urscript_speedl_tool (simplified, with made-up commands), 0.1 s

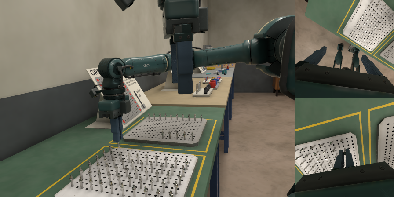R -109 247 680, -1 100 0, 36 0 93, 7. L 53 50 393, 0 100 0, 3 0 100, 110. Base. Camera 319, -1 19 98, 100 7 0

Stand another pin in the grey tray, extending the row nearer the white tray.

right: speedl(in_tool([-0.046, 0.123, -0.067, 0.00, 0.00, 0.00]), a=5)
right: rq_move(254)
left: speedl(in_tool([0.000, 0.000, 0.000, 0.00, 0.00, 0.00]), a=5)
left: rq_move(0)
set_base([0.000, 0.000, 0.00])
